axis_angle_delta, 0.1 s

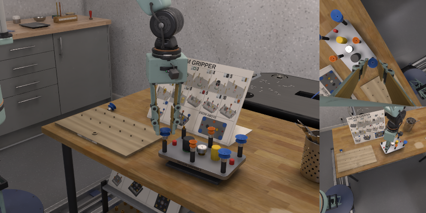R 831 307 144, -1 -1 -100, -64 -77 1, 38. Base. Camera 1532 -523 650, -61 70 -37, 75 66 0

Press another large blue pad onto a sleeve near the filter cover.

position: 0.0 0.0 -0.6; rotation: 0.68 -0.63 0.37 0.1; gripper: 2.9
